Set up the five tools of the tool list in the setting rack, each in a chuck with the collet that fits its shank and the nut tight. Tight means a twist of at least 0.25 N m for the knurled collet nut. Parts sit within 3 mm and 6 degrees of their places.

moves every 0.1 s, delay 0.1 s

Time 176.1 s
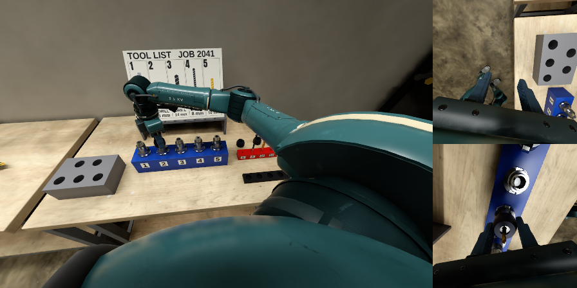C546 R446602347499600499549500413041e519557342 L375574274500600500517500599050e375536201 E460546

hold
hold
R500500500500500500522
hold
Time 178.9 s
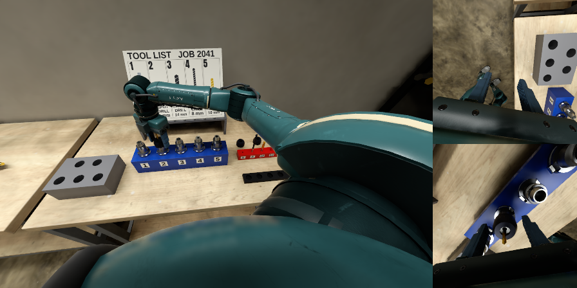C546 R446602348500600498593499464063e519555342 L375573274500600500517500599050e375536201 E460546

R500500500500469500500
R500500500500469500500
R499499500500469500500
R499499500500469500500
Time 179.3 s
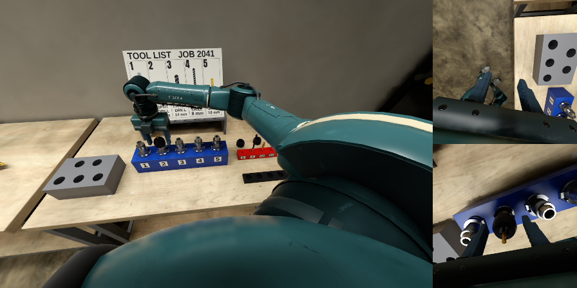C546 R446602349501600499600499510063e519553342 L375573274500600500517500599050e375536201 E460546

R500500499500469500500
R501501499500469500500
R501500500500469500500
R500500501500470500500
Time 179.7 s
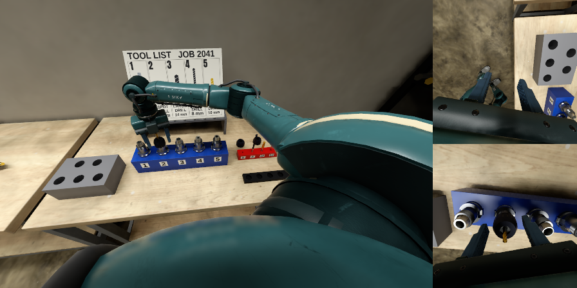C546 R446602349502600499584499554063e519552343 L375573274500600500517500599050e375536201 E460546

R500500501500470500500
R500500500500469500500
R500500500500469500500
R500500500500469500500
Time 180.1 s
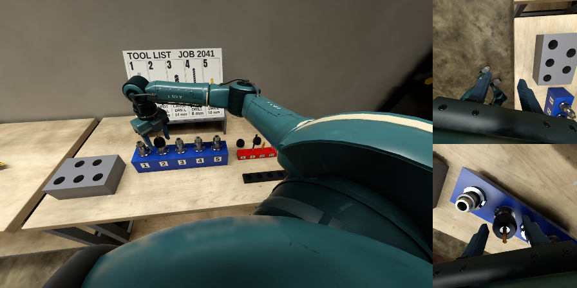C546 R446602350502600500552499586063e519551343 L375573274500600500517500599050e375536201 E460546

R500500500500469500500
R500500500499469500500
R500500500499469500500
R500500500500469500500
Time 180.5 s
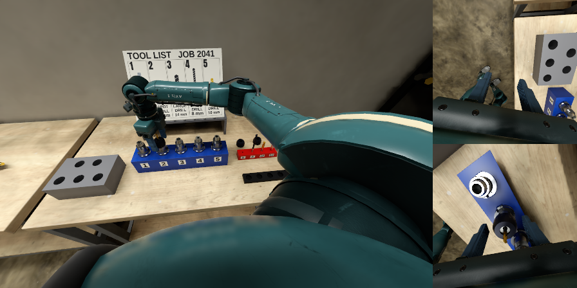C546 R445602350502600500508500600063e519551343 L375573274500600500517500599050e375536201 E460546

R500500500500469500500
R500500500500469500500
R500500500500474500500
R500499500500486500500
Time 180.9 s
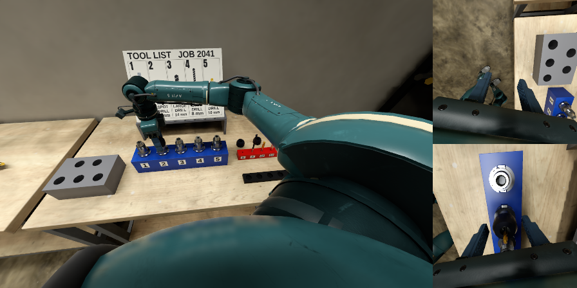C546 R444602350502600501463500593063e519550343 L375573274500600500517500599050e375536201 E460546

hold
R500500501
hold
hold
